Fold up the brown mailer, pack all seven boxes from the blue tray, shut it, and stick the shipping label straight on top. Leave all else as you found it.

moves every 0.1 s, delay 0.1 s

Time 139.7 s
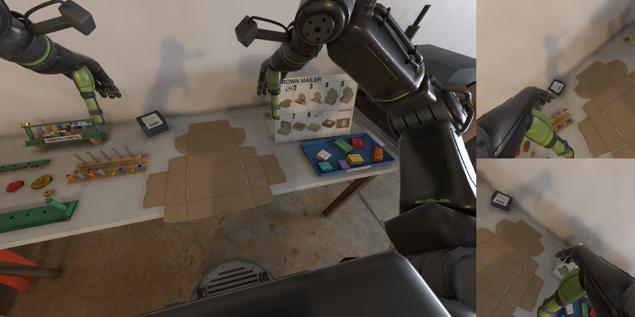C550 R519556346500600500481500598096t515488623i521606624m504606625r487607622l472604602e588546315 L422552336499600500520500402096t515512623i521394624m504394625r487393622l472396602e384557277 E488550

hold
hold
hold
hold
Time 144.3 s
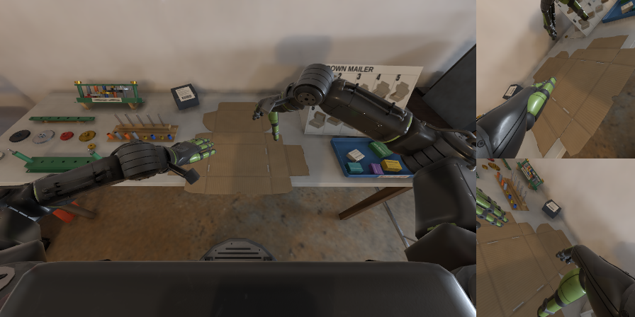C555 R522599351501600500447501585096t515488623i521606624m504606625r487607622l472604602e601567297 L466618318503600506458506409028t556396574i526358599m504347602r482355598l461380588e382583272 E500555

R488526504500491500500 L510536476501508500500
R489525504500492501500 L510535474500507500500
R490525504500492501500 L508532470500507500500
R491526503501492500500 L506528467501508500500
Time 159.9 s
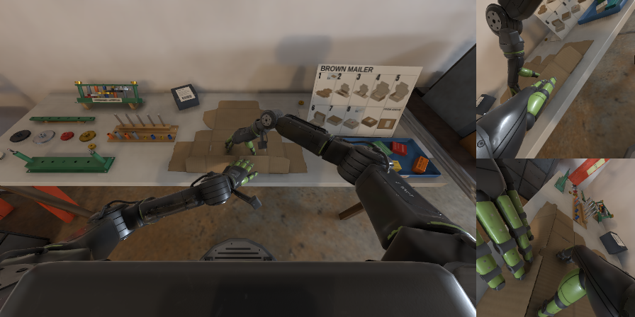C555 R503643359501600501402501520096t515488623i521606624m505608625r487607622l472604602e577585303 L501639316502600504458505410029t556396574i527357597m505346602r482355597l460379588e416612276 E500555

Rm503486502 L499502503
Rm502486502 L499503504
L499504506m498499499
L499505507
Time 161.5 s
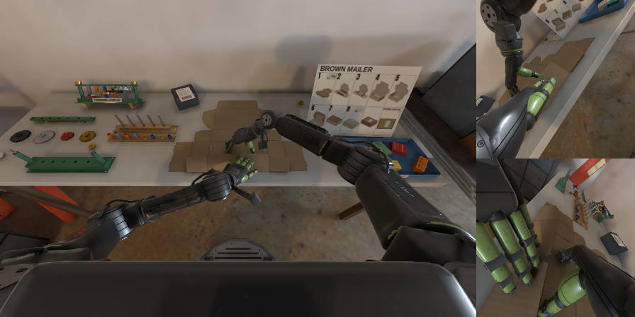C555 R503642359501600501402501519096t516488623i521606624m504603626r487607622l472604602e577584304 L501642320502600506457506410030t556396574i527357597m505346602r482355597l460379588e416612277 E500555

Rm500498502 Lm495502500r500500499
Lm496501499r500501500
Rm500499502 Lm496502500
Rm500499501 Lm496500498
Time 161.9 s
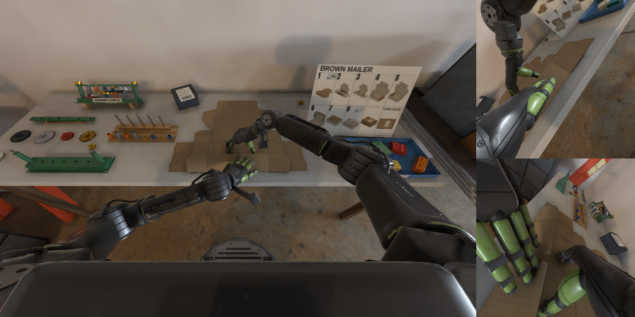C555 R503642359501600501402501519096t516488623i521606624m504604626r487607622l472604602e577584304 L501642320502600506457506410030t556396574i527357597m504346602r482357601l460379588e416612277 E500555

Rm500500501 L497502498m496499496r500501500
L498497492m496500498r500497496e500498502
Rm500501501 L499491484m496501500
L499487478
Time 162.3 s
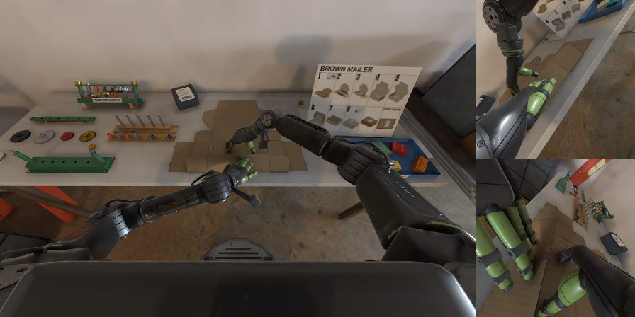C555 R503643359501600501402501519096t516488623i521606624m504604626r487607622l472604602e577585303 L500640317502600505457505410030t556396574i527357597m503345597r483359602l460379588e416612277 E500555

Rm500502500 L499488474m498502502
L498492472m499501502
Rm500503500 L497497471m500501502r500501500
L494501471m502499501r500497496
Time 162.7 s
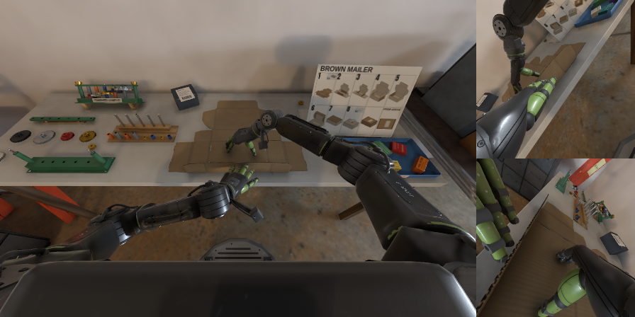C555 R503643359501600501402501519096t516488623i521606624m505604625r487607622l472604602e577585303 L500636304501600504458504409029t556396574i527357597m501347600r483359602l460379588e416614273 E500555

Rm499503501 L490502473m503500502
Rm499503501 L483503478499502500500m503501502e480496488
Rm499504501 L477503484499504500500m501501501
L472502489500504500500
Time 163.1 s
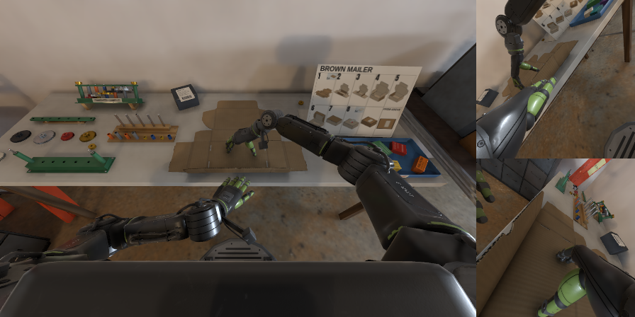C555 R503643359501600501402501519096t516488623i521606624m504605625r487607622l472604602e577585303 L493638294501600504456504410029t556396574i527357597m504347602r483358601l460379587e407613267 E500555

L471501492500504500500r500501500l500500499
L476501496500504500500r499497496
Rm499505501 L487502499l500500499
L496501500l500497496
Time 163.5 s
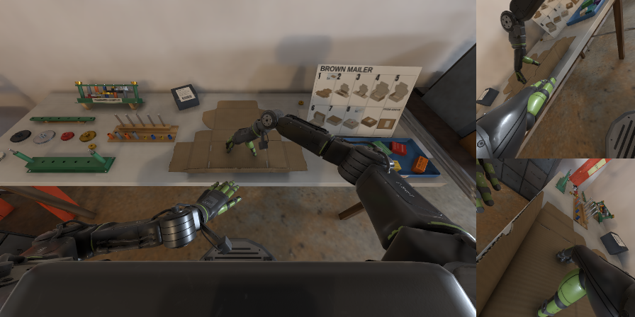C555 R503643359501600501402501519096t516488623i521606624m504604626r487607622l472604602e578585303 L483638292502600504451504413029t556396574i527357597m504347602r483359602l461381590e395607262 E500555

hold
Rm499506500 Lr500497496
hold
R501507498m499507500 L501500502r500501500
R501502498 L506501504500499500500r500497496
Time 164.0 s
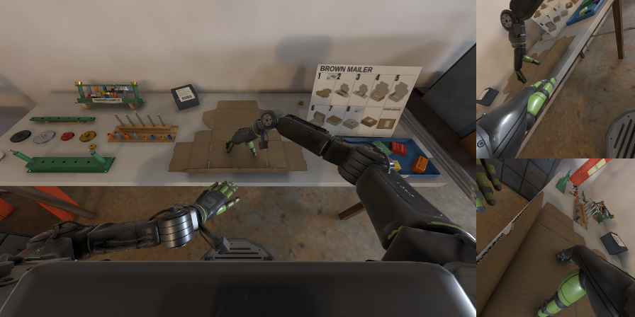C555 R503643359501600501402501519096t516488623i521606624m504605626r487607622l472604602e578585303 L483638292502600504451504413029t556396574i527357597m504347602r483358601l461380588e395607262 E500555

R500497500m500506499 L510501506499498500500
R500493503 L510500507
R500491507m501499499 L510500506500498500500
R500494510m500496500 L510500505
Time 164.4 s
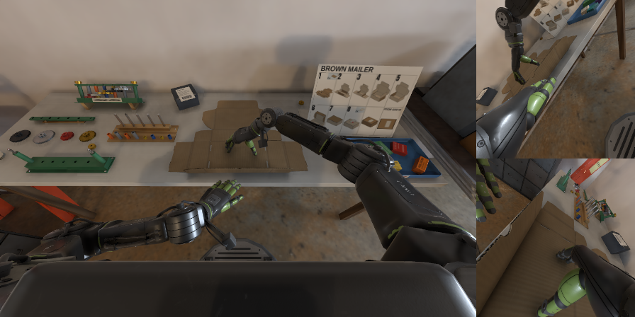C555 R504641359504600499402504519096t516488623i521606624m504611625r487607622l472604602e577583303 L487639294502600503453503412029t556396574i527357597m504347602r483358601l461380588e400609263 E500555

R500499510m500496500 L510500505501498500500
R500504507 L510500506
R500507504 L511500506500498500500e513503510
R500508501 L511500507r500501500e513503510
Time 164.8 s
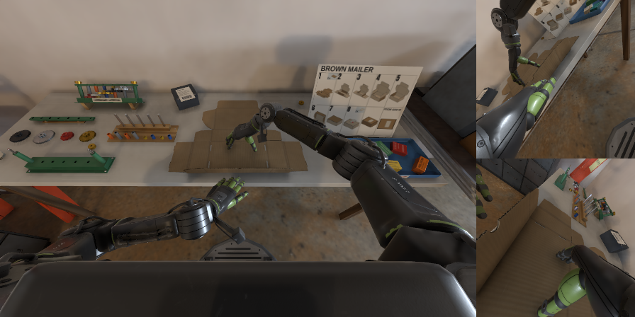C555 R504642363505600499402505519096t515488623i521606624m504607625r487607622l472604602e573583305 L492639297501600503456504411029t556396574i527357597m504347602r483358601l461380588e407612267 E500555

R501507500 L511500507500498500500r499497496e513504507
R501508499 L510500506
R501509499m499500501 L508500505500499500500
L504500503
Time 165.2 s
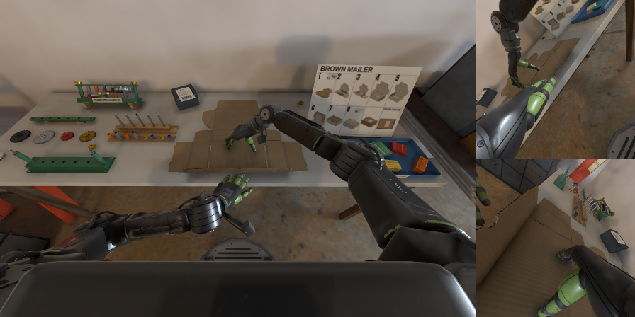C555 R503643365503600500402502519096t515488623i521606624m505606624r487607622l472604602e572584305 L496640300501600503458503409029t556396574i527357597m504347602r482358602l461379588e412614270 E500555

Rm499501502 Lr500497496
Rm498501502
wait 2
Rm498502501
L500498502
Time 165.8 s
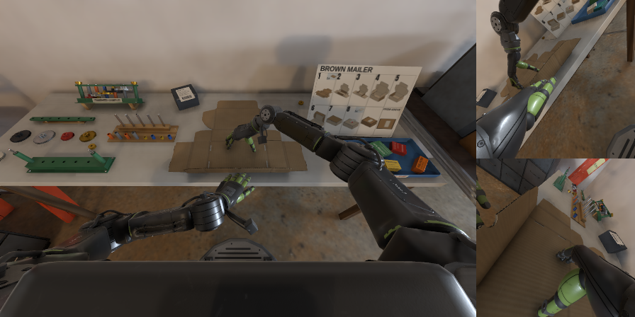C555 R503643365501600501402501519096t516488623i521606624m505605625r487607622l472604602e572584305 L497640301501600503458503409029t556396574i527357597m504347602r483358601l461379588e412614270 E500555

Rm498503501 L500496506
Rm497503501 L500494511
L500493515
L500493517
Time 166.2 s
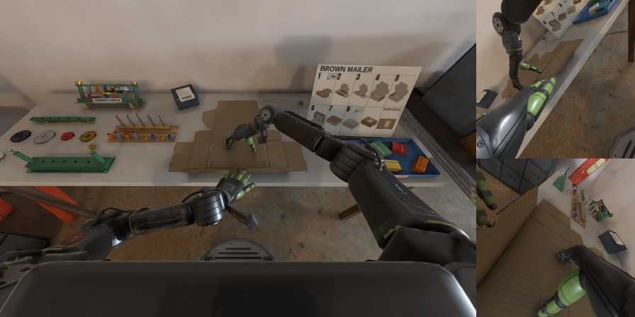C555 R503643365501600501402501519096t516488623i521606624m504606625r487607622l472604602e572584305 L497637305501600503458503409029t556396574i527357597m504347602r483358601l461379588e413613273 E500555

Rm498503501 L500495519m500499500
L500498519
L499501518m500498498
L498502517m500496495
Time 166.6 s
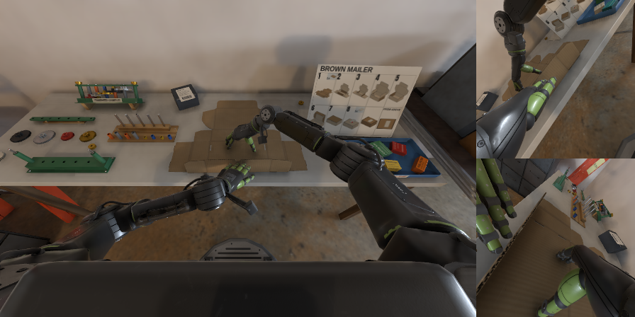C555 R503643365501600501402501519096t516488623i521606624m503609625r487607622l472604602e572584305 L497637312501600503458503409029t556396574i527357597m505348604r483358602l461379588e413611276 E500555

L498504516l499498497
Rm500497501 L499505514m498498497
L499506513m498498497
Rm501496502 L499508513
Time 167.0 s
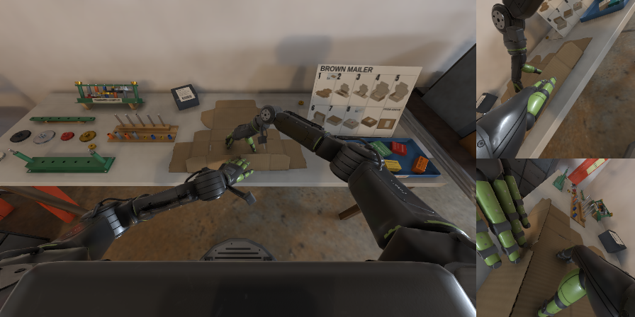C555 R503643365501600501402501519096t515488623i521606624m502610625r487607622l472604602e572584305 L497639319501600503458503410029t556396574i527357597m506347603r483358602l461380588e413610277 E500555

Rm501495502 L499509512500499500500m497498498
Rm502494502 L500510510
L499510509m497499499e500498502
Rm503493502 L498511508m496500499r499497496
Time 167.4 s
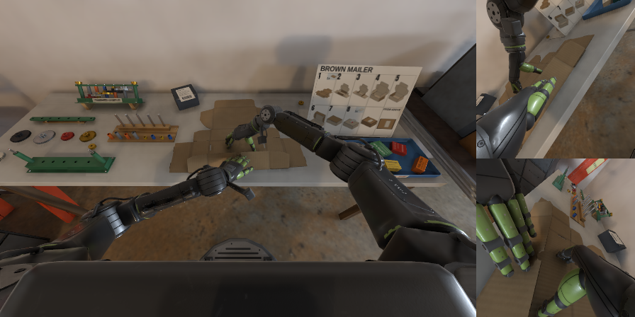C555 R503643365501600501402501520096t515488623i521606624m502610625r487607622l472604602e572584305 L497642323502600505458505410031t556396574i527357597m506344599r483357600l461380588e413610278 E500555

Rm503492502 L498512506m496502501r499497496
Rm504491502 L499513504m496502502r498498496
Rm504490502 L498514503m497501501r498499497
Rm504489502 L498515503m497502502r498499497
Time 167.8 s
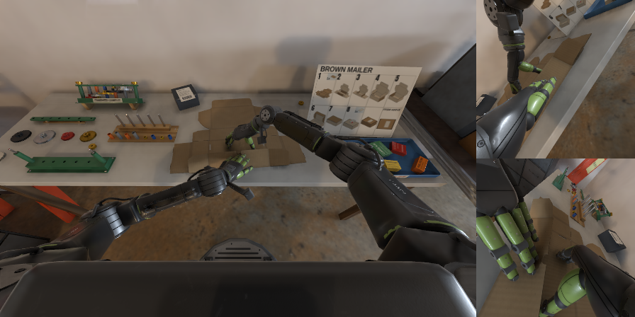C555 R503643365502600501402501520096t515488623i521606624m502610625r487607622l472604602e572584306 L497645325503600508458508410031t556396574i527357597m504343596r484355597l461380588e413610277 E500555

Rm504489502 L499516503m497503503r497500498
Rm504489502 L499516502m497504505r497503502
L498516501m498506507r497504502
Rm503489502 L497515501m499506508r498503501
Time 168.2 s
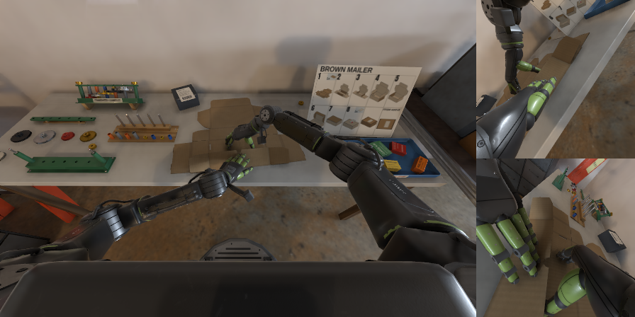C555 R503643365502600501402502520096t515488623i521606624m504608625r487607622l472604602e572584306 L498647326503599510458511410032t556396574i527357597m503341594r483351593l461380588e413611276 E500555

L497514501m499507510r497503500
Lm499509512r497506505
Lm500510513r497505506
Rm503489502 Lm500510514r497505507
R504505499 Lm500511514r497505508
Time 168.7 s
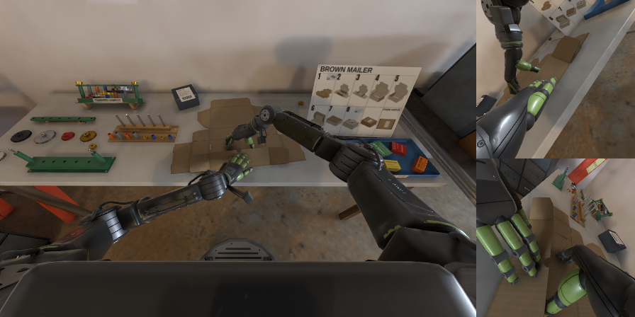C555 R503643365502600501402502520096t515488623i521606624m504607625r487607622l472604602e572584306 L498648326504599511457512410033t556396574i527357597m503340593r482351589l461379588e412611275 E500555

R504500500 Lm500513516r497506508
R503494503m501491502 Lm500517519r497507509
R501488506 Lm501517519r497509511
R500482507m498504500 Lm501518519r498507509
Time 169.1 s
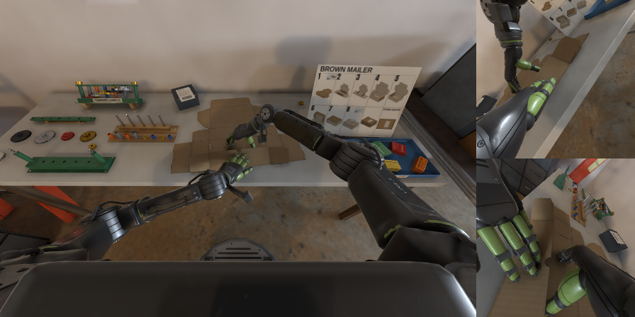C555 R504641365504600500402504520096t515488623i521606624m507597627r487607622l472604602e572582306 L497648326504599511458512410032t556396574i527357597m503341595r482352592l461379588e412611275 E500555

R500480506m498508499e500486506 Lm501518519
R500483505m498508498 Lm501519519r498507508
R500492503 Lm501519519r498505506
R500498501m499502499 Lm501520519r498506506
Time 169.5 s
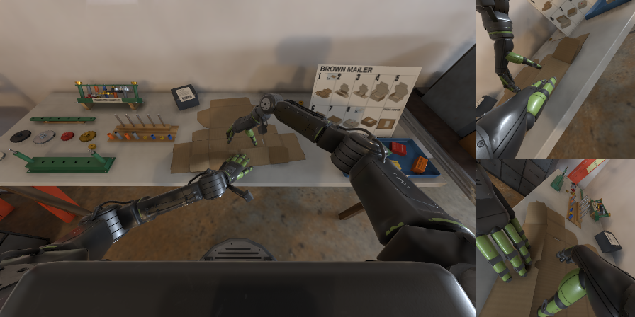C555 R504634368505600499402505519096t516488623i521606624m504605626r487607622l472604602e572578308 L498647327504599511458512410031t556396574i527357597m504343598r482353594l461379588e412611275 E500555

Lm501520519r498506507
Lm501520519
Lm501521520r498506507
Lm501522520r498507508
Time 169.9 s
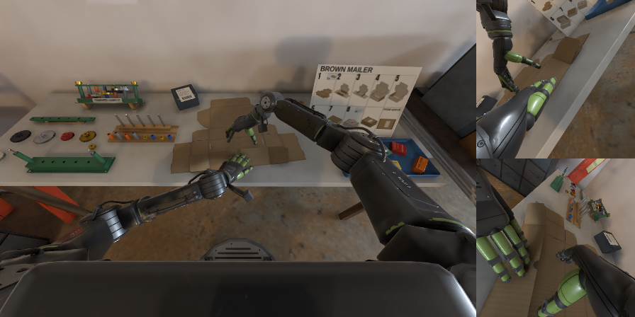C555 R504634368505600499402505519096t516488623i521606624m504606625r487607622l472604602e572578308 L498647327504599512458512410031t556396574i527357597m504344599r482354595l461379588e412611275 E500555

R500501501
Lm500523520r498508508
Lm500523520r499508508
Lm500523520
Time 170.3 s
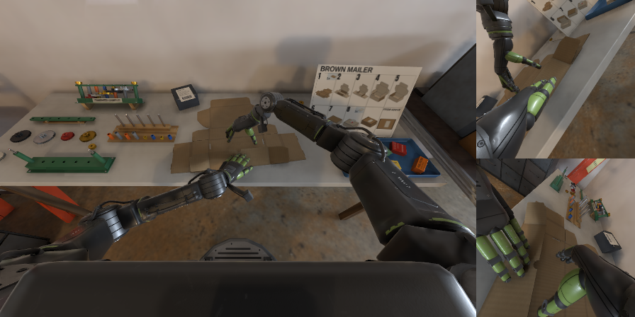C555 R504634368505600499402505519096t515488623i521606624m504606625r487607622l472604602e571578308 L498647327504599512458513410030t556396574i527357597m505345600r482355597l460379588e412611275 E500555

Lr499507508
Lm500523520
hold
hold
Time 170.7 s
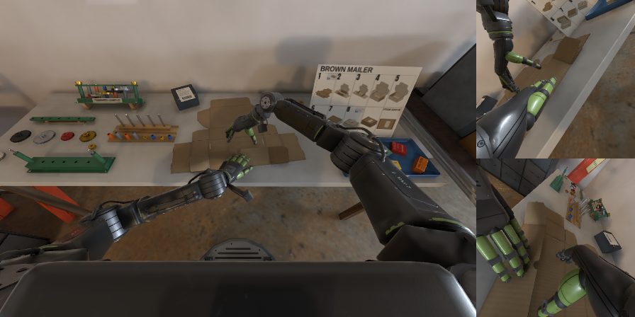C555 R504634368505600499402505519096t515488623i521606624m504606625r487607622l472604602e571578308 L498647327504599512458513410030t556396574i527357597m505346601r482355598l460379588e412611275 E500555

Lm499523519
Lm499523519
hold
Lr499507506
hold
